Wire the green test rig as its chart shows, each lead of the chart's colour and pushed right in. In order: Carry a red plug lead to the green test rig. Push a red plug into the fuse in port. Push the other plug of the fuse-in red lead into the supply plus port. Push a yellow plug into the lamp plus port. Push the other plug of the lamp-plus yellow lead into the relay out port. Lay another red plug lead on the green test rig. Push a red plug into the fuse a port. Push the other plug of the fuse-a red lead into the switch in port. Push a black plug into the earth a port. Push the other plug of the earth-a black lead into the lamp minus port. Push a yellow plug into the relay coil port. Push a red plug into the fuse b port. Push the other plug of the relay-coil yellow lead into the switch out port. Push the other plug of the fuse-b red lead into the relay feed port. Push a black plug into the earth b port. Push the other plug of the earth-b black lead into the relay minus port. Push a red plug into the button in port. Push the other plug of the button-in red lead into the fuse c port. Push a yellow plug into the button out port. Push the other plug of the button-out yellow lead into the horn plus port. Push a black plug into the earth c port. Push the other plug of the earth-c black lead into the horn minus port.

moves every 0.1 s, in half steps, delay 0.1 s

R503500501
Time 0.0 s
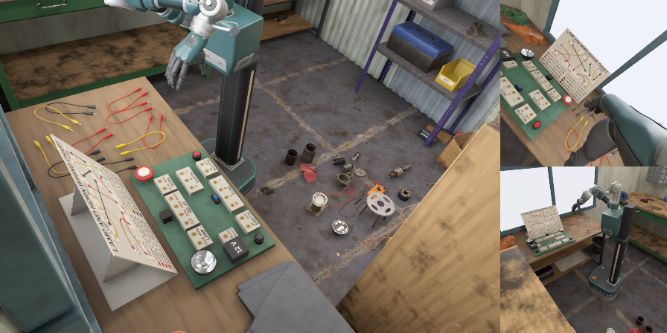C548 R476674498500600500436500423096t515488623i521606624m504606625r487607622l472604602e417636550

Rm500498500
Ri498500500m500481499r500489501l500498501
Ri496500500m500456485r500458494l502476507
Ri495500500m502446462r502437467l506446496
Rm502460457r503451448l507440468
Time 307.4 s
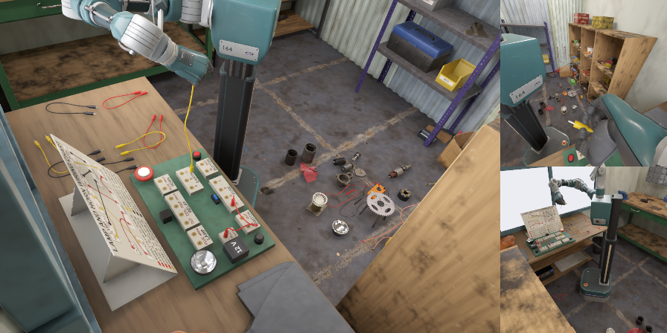C548 R482650470504585553600500492001t518535606i520555608m507546563r490543556l478542551e403623504

hold
hold
hold
hold
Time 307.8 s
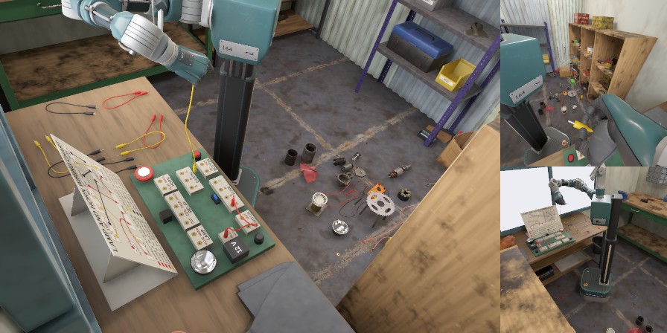C548 R482650470504585553600500492001t518535606i520555608m507546563r490543556l478542551e403623504

hold
hold
hold
hold
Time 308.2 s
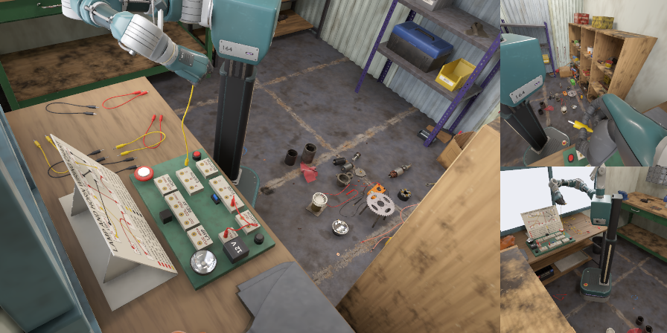C548 R482650470504585553600500492001t518535606i520555608m507546563r490543556l478542551e403623504

hold
R502500499
R501502496
R499508492e501498497
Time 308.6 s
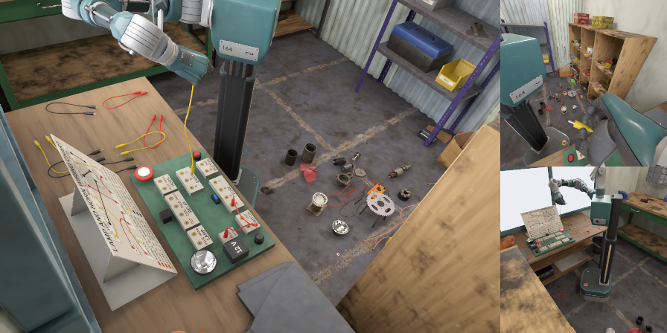C548 R482650470504585553600500492001t518535606i520555608m507546563r490543556l478542551e403623504

R499510492
R501510491
R501512491
R499512490
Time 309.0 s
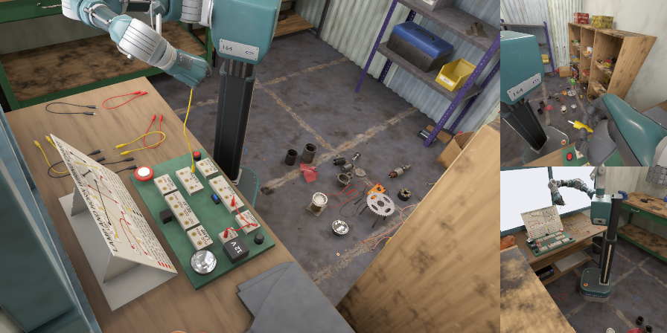C548 R481652468504585553600500492001t518535606i520555608m507546563r490543556l478542551e403623503

R499510490
R500508494
R499508496
R501510496
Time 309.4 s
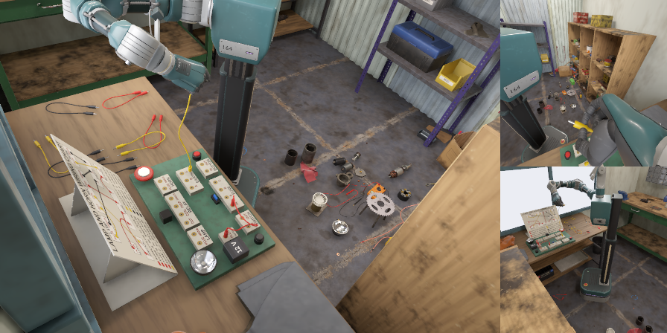C548 R481654466504585553600500492001t518535606i520555608m507546563r490543556l478542551e404624502

R503514490
R504526482
R503536472498500501500
R501544466496500501500
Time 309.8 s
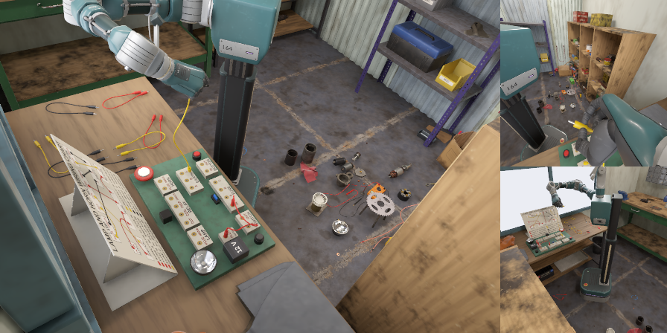C548 R481657464504585552600500492001t518535606i520555608m507546563r490543556l478542551e404626500

R500548462494500500500e514514480
R501548460492500501500
R504546461492500501500
R507544464492500501500t502508496
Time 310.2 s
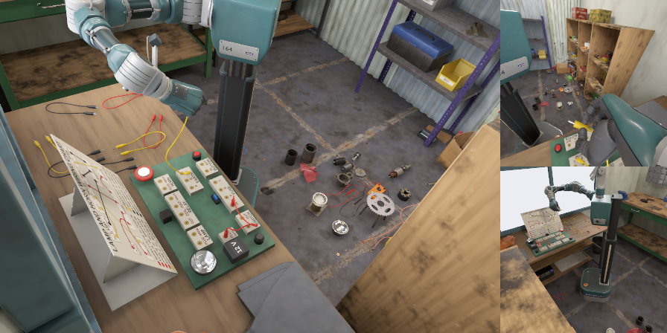C548 R480667455504587550600500492001t518535606i520555608m507546563r490543556l478542551e407629496

R509546465492500501500
R511548465
R514552461494500502500e526520472
R518550460494500502500
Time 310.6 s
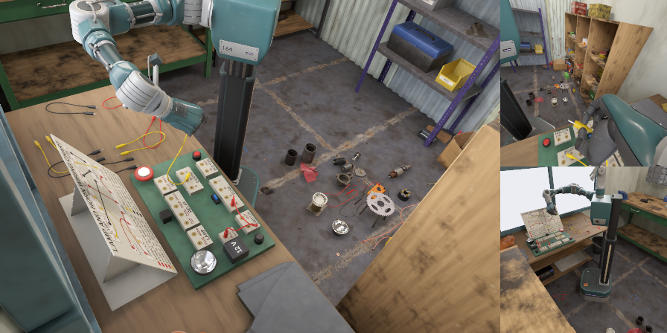C548 R482678446504589546600500492001t518535606i520555608m507546563r490543556l478542551e412635490

R523546463492500501500
R524546464
R521548468494500500500
R519552468494500500500e528522478
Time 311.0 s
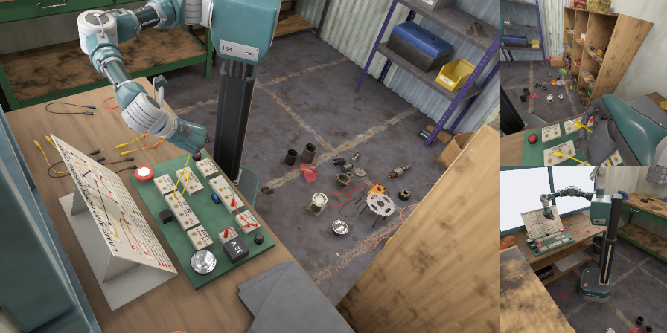C548 R486688438503591542600500492001t518535606i520555608m507546563r490543556l478542551e418639485

R520552472492500501500
R522550478
R524550483494502502500
R527552493494502502500
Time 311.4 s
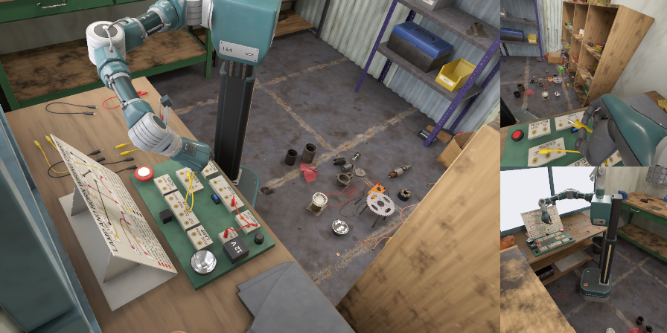C548 R489698432503592539600500492001t518535606i520555608m507546563r490543556l478542551e422643482

R528556501494502500500
R530554509494500500500e511524496
R532552512494500500500
R536550519494502500500t501509496
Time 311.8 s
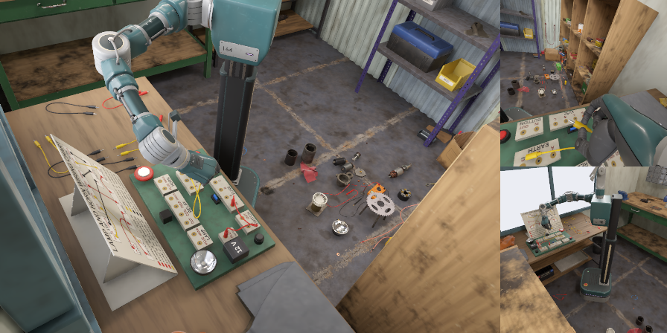C548 R494710432503593535600500491001t518535606i520555608m507546563r490543556l478542551e425648480

R537554528494502502500t501508496
R536550530494502502500e503520501
R534548533494502500500
R528548539
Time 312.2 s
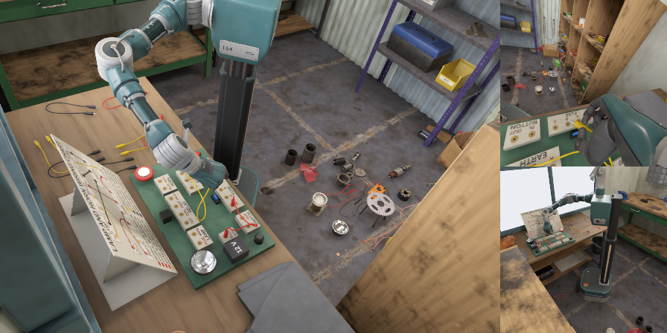C548 R501720436502595532600501491000t518535606i520555608m507546563r490543556l478542551e426653481

R522550545496500499500
R518548547e492518509
R517548545496500501500
R511546532496500501500
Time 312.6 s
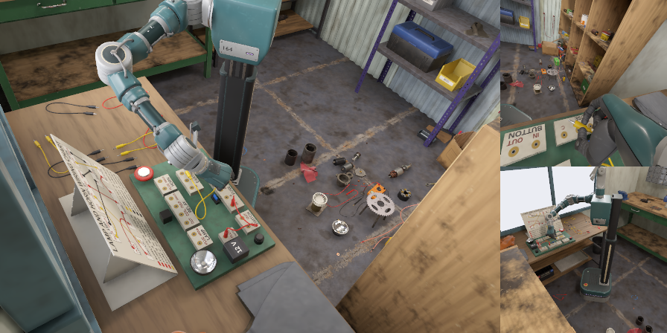C548 R506732445503596529600500490000t519535606i520555608m507546563r490543556l478542551e425658483

R505544520
R501534508
R501524502
R503512501
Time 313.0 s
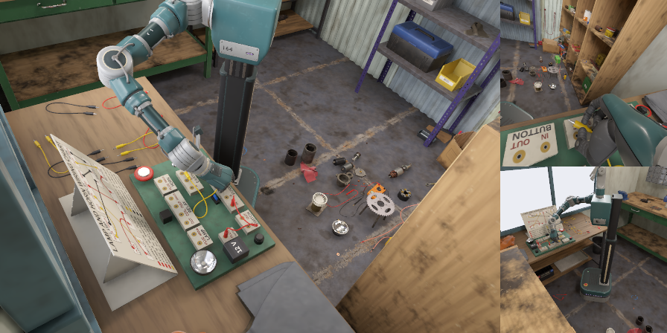C548 R507739449502596528600500490000t519535606i520555608m507546563r490543556l478542551e425661484

hold
hold
hold
hold
hold
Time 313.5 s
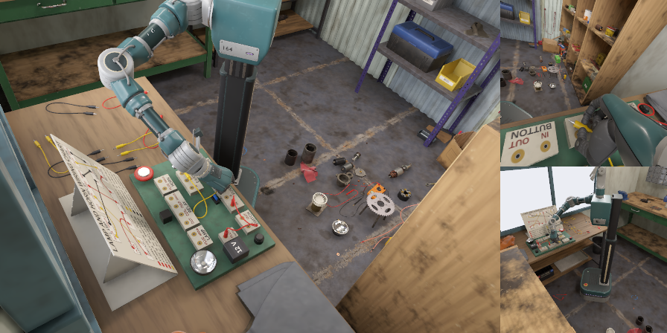C548 R507741449503596528600500490000t519535606i520555608m507546563r490543556l478542551e425662484

R500498500
hold
hold
hold
Rt501504498i500496498
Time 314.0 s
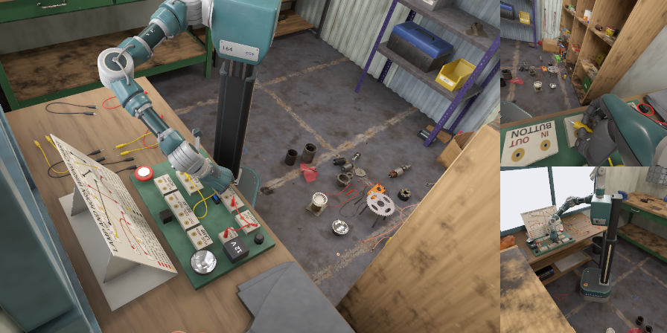C548 R506741448503596528600500490000t519535606i520555608m507546563r490543556l478542551e425662484

Rt499500500i500499500
Rt500499500i500501500
Rt500498500i500502500
Rt500497500i500503499
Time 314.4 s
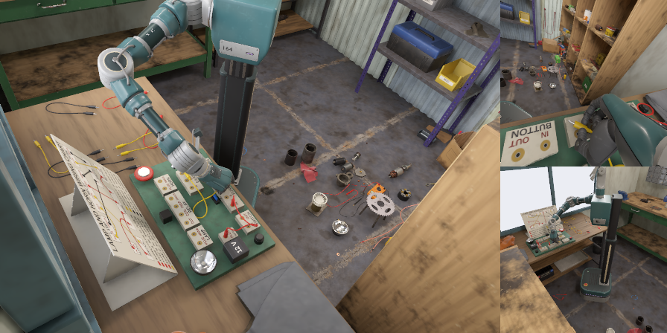C548 R506741448503596528600500490002t518534606i520556608m507546563r490543556l478542551e425662484

Rt500497501i500503500
Rt499495500i499507500m500499504r500498504l501498502
Rt499497500m500498507l500499503
Rt500499500i499504500m500498507r500498507l500498506
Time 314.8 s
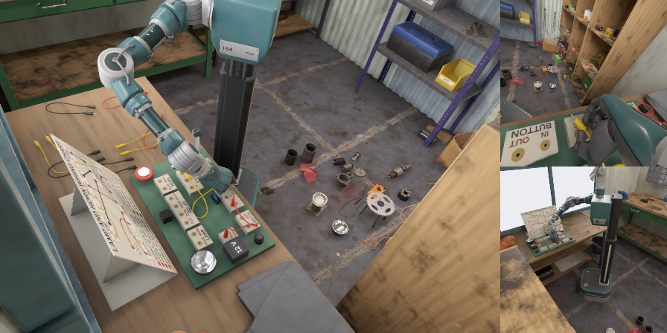C548 R506741448503596528600500490010t518529607i519563608m507544567r490541559l478540553e425662484

Rt500501500i499501500m500500506l500499504
R503500501504500499500m500500504r500500504
R503500503514500497500m500500503r500500502l500500502
R503500503521500499500r500500502
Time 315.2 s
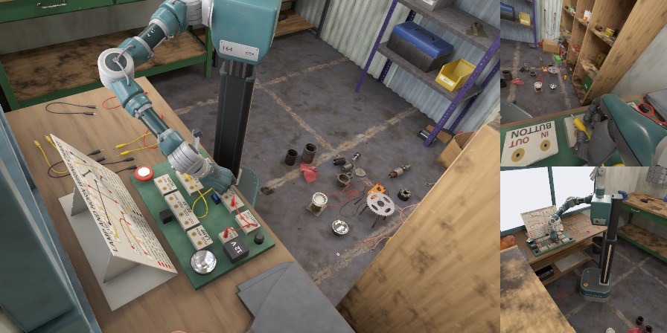C548 R507741449503595530600500490009t518529607i518564608m507544573r490541564l478539557e425663484

R503500503523500499500
R503500503525500498500l501500502e528512488
R501500504525500498500r500500501
R503500503518498498500
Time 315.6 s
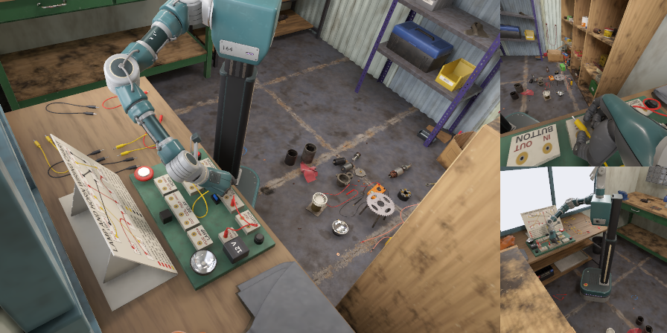C548 R507741450505588547600500490009t518529607i518564608m507543574r490541566l479539560e431666482

hold
R503498501503500501500
hold
hold
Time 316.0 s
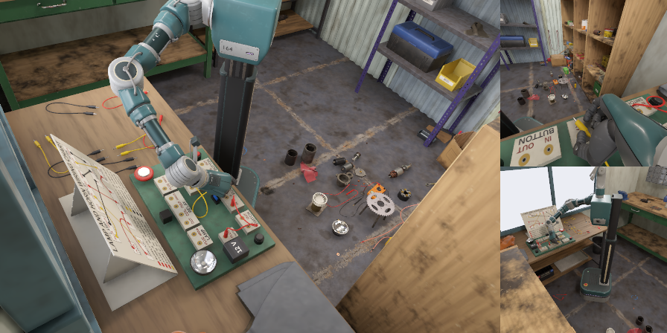C548 R507741450505586551600500491009t518529607i518564608m507543574r490541566l479539560e432667481

hold
hold
R501500502500502500500
R501500502500508500500
R499500503500512500500
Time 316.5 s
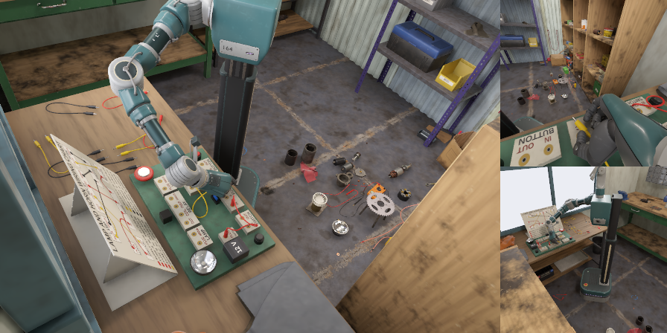C548 R507741450505586551599500489009t518529607i518564608m507543574r490541566l479539560e431667482

R499498503500514500500
R501500502500514500500
R501500502500514500500
R501500502500512500500
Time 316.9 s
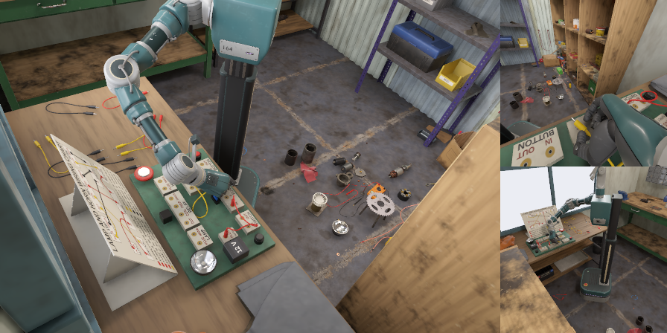C548 R507741450510586550598500481009t518529607i518564608m507543574r490541566l479539560e429667483

R501500502500514500500
R501500502500514500500
R501500502500514500500
R501500502500512500500
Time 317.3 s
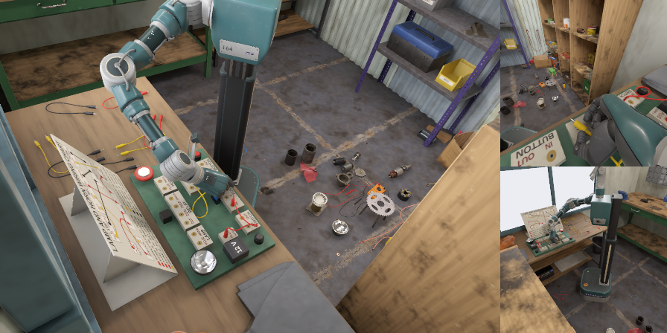C548 R507741450515586549596500470009t518529607i518564608m507543574r490541566l479539560e425667486

R501502502500512500500
R501502502500512500500e489496506
R499504503500510500500
R501504502500508500500
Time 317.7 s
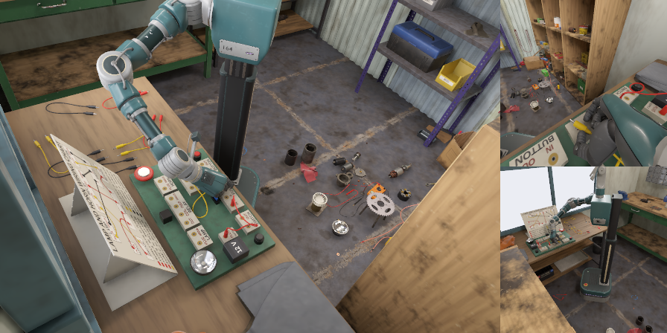C548 R506741450520586548593500462009t518529607i518564608m507543574r490541566l479539560e423666487

hold
R501506502l500499500
R501500502
hold
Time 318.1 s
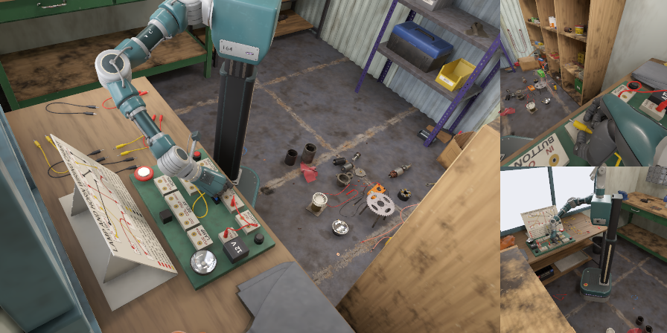C548 R506741450521586547592499460009t518529607i518564608m507543574r490541566l479539560e422666487

hold
Rl500500499
hold
hold
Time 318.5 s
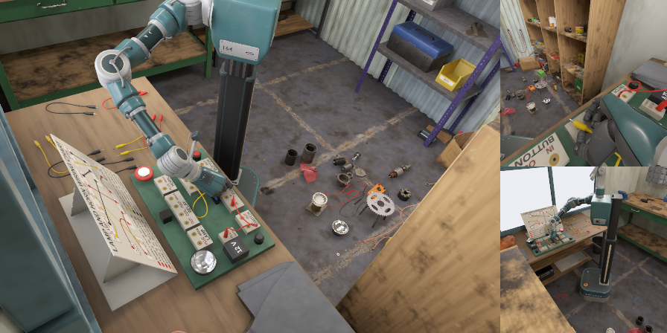C548 R506741450521586547592500460009t518530607i518564608m507543574r490541566l479539560e422666487

R503500501498500501500
R501500502496500501500
R501500504494500502500
Rl500501500
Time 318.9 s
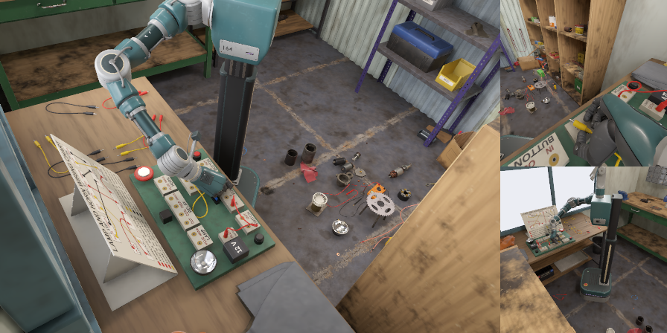C548 R506741450521586546592500460009t518530607i518564608m507543574r490541566l479539559e422666487

hold
hold
Rt500505500i501495500
R501498502
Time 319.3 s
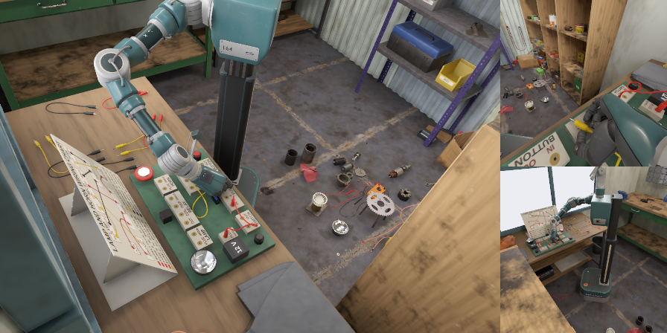C548 R506742450520587545592499460009t518530607i518564608m507543574r490541566l479539559e421666488

Ri501495500
Rt500502500i500495500
R503500501t500499500i500499500
R503502501t500500498i500497498r500500499
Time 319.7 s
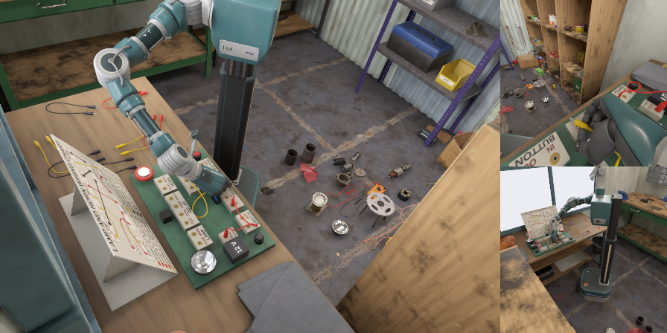C548 R506741450520587545592499460002t518534607i519559609m507543574r490541566l479540559e421666488

Rt501504497i501495496m500500497r500500497l500500498
R503502503t501506496i501494496
R503502503m500500497r500500497l501500497
R501502504t500507498i501493498m500500497r500500497
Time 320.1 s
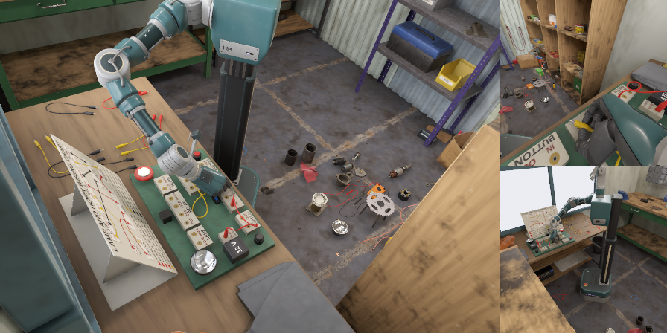C548 R506742450520587545592499460001t518534605i519557607m507543571r490541564l479540558e421666488

R501502504i501493497m500500497r500500497l501501498
Rm500500497r500500497l500500498
R501504504501500502500i501492497m500500497r500500497l500500498
hold
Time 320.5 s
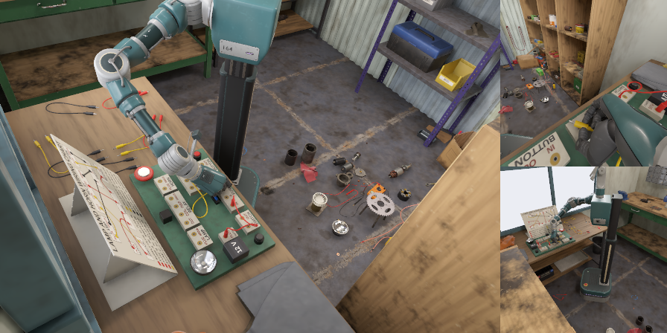C548 R506742450520587545592499460000t517535605i519556607m507544568r490541561l479540555e421666488

R501502502m500500497r500501497l500501498
hold
hold
Ri501493496m500501498r499501499l500501499
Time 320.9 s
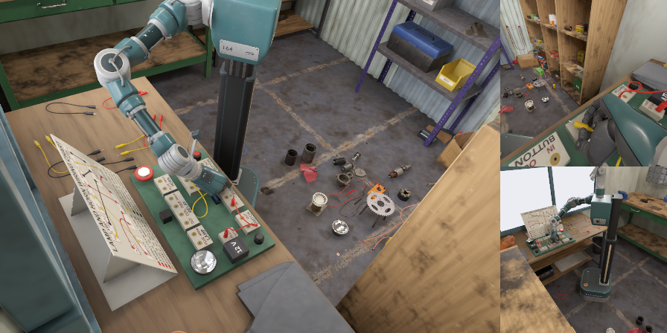C548 R506742450520587545592500460000t517535606i519556608m507544564r490541557l479541552e421666488

hold
hold
Rm500501500r500501499
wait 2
R501498502
R501494504
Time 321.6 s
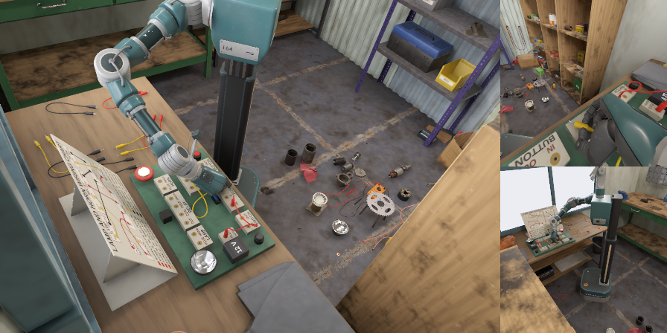C548 R506742450520587545592500460001t517535606i519556608m507545563r490543556l478542551e421666488

R503486503
R503478503498498501500
R503464501494496502500
R502456499492496503500
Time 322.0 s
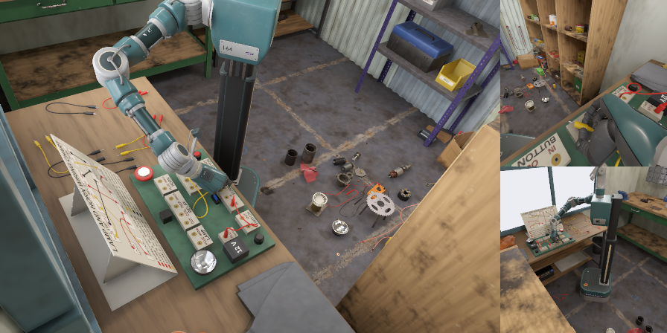C548 R506739450519587545592500460001t517535606i519556608m507545563r490543556l478542551e421664488

R504468499
R503488501
hold
hold
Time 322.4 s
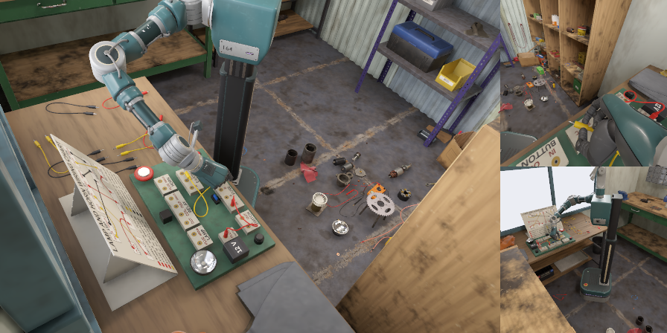C548 R506733450518589542593500462001t517535606i519556608m507545563r490543556l478542551e419660488

R500470494489492504500
R499442485477486508500e495450491
R500430475472484510500
R500440470472484510500
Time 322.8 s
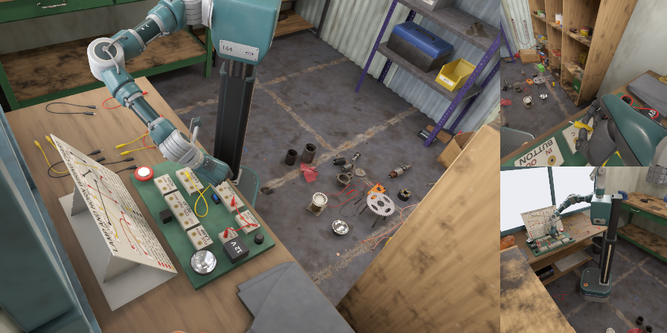C548 R506728448514592536594499467001t517535606i519556608m507545563r490543556l478542551e418656487

R500452464472482510500
R500462462469482508500e509466489
R497474465470484506500
R496482470470484504500
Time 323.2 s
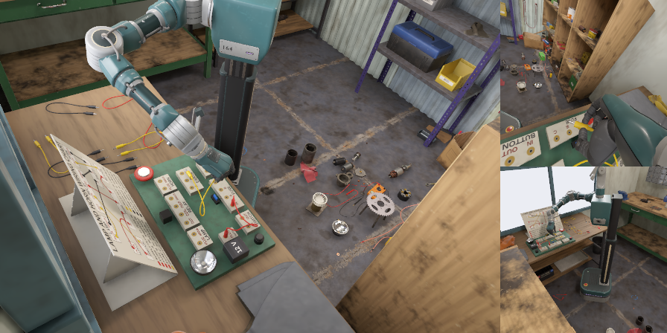C548 R505718440504598517598500478001t517535606i519556608m507545563r490543556l478542551e419647485

R495488472469484502500
R495490472468486500500
R495492472468486500500
R493494473468486500500
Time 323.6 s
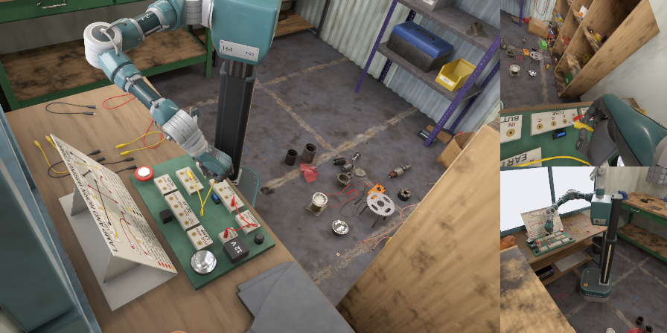C548 R503715433502600495599498490001t517535606i519556608m507545563r490543556l478542551e418645485

R493496473468484500500
R493498473468484500500e492508507
R494498470468486500500
R495496468468486500500
